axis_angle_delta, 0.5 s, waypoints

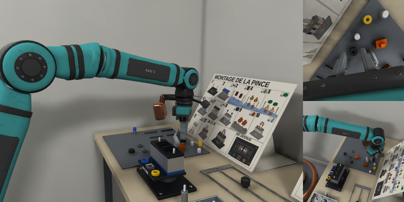R 824 74 41, 0 0 -100, -74 -68 0, 36. Camera 221 -653 364, 52 83 -19, 85 -53 -1

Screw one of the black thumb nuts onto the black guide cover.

position: 0.0 0.1 -1.7; rotation: 0.82 -0.57 0.03 0.3
